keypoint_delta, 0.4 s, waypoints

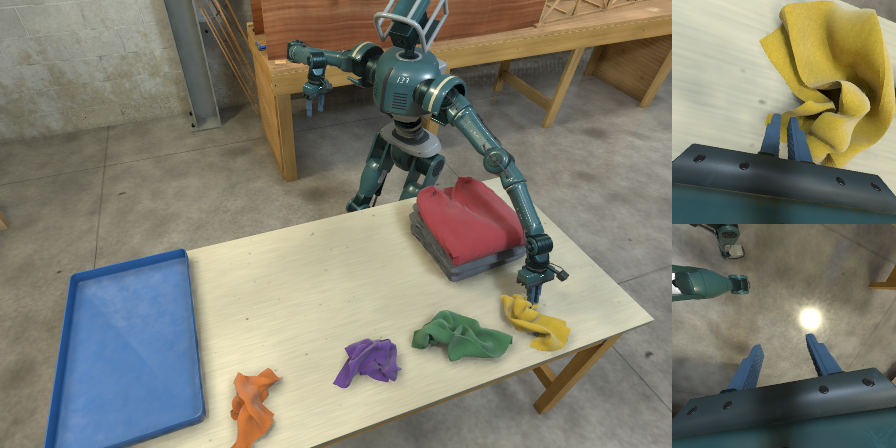R -88 854 1552, -7 100 -6, -63 -9 -77, 60. L 656 1121 784, 11 94 -33, -93 -2 -37, 11. Base. Camera 1938, 0 70 71, 100 0 0

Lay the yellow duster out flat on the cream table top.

R501500499499499501499499501 L500504500511500506491499497 B500500500
